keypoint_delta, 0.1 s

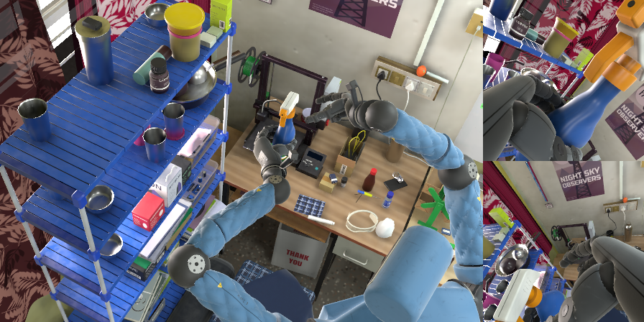R 261 1041 1017, -78 59 20, 44 29 85, 54, tips 17 -1 124, 28 94 125, 6 44 75, -13 40 66. L 190 1174 1043, 58 31 76, 80 0 -61, 45, tips 17 -14 123, 26 -76 125, 6 -75 125, -15 -74 121. Camera 1198, 5 78 63, 100 -6 0

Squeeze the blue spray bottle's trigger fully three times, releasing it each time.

R499500500499501497504503504t500499500i500500500m500500500 L502500500490499508514499491t506463490i498523494m500512497r500507498
